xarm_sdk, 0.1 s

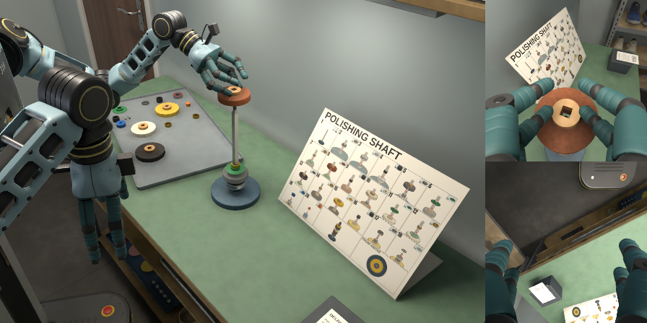R 339 -333 352, 0 0 -100, 0 100 0, 112, tips 19 -66 131, 19 66 131, -19 66 131, -19 -66 131. L 619 82 367, 64 -58 -50, -67 -74 0, 25, tips 19 20 131, 19 -21 131, -19 -23 132, -19 23 132. Base. Camera 453 -816 812, 16 78 -60, 98 -20 0
right.set_servo_cartesian([338.9, -332.9, 352.4, 180.0, -0.1, -180.0])
right.set_gripper_position(850)
right.move_thumb(18.6, -65.9, 131.2)
right.move_index(18.6, 65.7, 131.2)
right.move_middle(-18.6, 65.7, 131.2)
right.move_ring(-18.6, -65.7, 131.2)
left.set_servo_cartesian([618.7, 81.6, 366.9, 179.9, -60.0, -41.7])
left.set_gripper_position(188)
left.move_thumb(18.6, 20.4, 130.9)
left.move_index(18.6, -20.6, 130.9)
left.move_middle(-18.6, -22.8, 131.7)
left.move_ring(-18.6, 23.2, 131.7)
base.move(0.0, 0.0, 0.0)

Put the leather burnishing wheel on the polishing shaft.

left.set_servo_cartesian([619.8, 80.8, 353.3, 179.9, -60.2, -41.7])
left.set_gripper_position(186)
left.move_thumb(18.6, 20.2, 131.5)
left.move_index(18.6, -20.8, 131.0)
left.move_middle(-18.6, -0.8, 123.8)
left.move_ring(-18.6, -0.2, 123.3)
base.move(-0.2, 0.1, 0.0)
